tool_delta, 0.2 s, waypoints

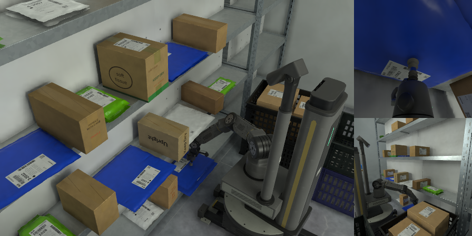R 92 1688 1716, -15 99 -5, 26 -1 -97, 40. Base. Camera 1781, 0 60 80, 100 0 0

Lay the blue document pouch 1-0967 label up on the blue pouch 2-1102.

R501500505500499500460 B501500500
